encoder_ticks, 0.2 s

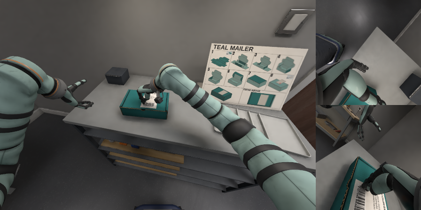R joints 78 24 -37 86 87 -85 24, 578 69 915, 6 12 -99, 45 88 13, 0, tips 11 42 101, 17 37 103, 3 39 103. L joints 48 53 4 119 113 -138 -105, 559 300 986, 91 -25 -34, 33 -9 94, 81, tips 12 10 103, 17 -87 105, 3 -90 105. Torso joints 155. Base. Head 0 31. Camera 210 1 1268, 70 0 -71, 0 -100 0
2932,2315,1624,3029,3032,1075,2322,0,11,42,101,17,37,103,3,39,103,2595,2652,2092,3406,3328,479,858,81,12,10,103,17,-87,105,3,-90,105,155,0,0,2048,2047,2406

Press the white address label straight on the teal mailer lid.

2941,2305,1631,2979,3035,1089,2279,0,18,72,79,15,16,89,5,28,97,2596,2651,2091,3404,3328,479,857,81,12,10,103,17,-89,104,3,-90,105,155,0,0,2048,2046,2406
